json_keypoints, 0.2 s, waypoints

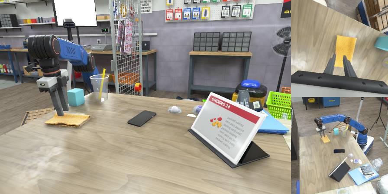R -28 -884 70, 7 11 -99, 55 82 14, 30. Camera 18 -1707 387, 36 87 -33, 92 -39 -2
{"arm": {"points": [-37.0, -898.0, 189.1, -41.9, -904.8, 66.8, -14.3, -863.9, 73.6]}}

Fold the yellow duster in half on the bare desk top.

{"arm": {"points": [-7.2, -891.0, 217.3, -21.5, -912.6, 95.0, 17.4, -854.9, 100.2]}}
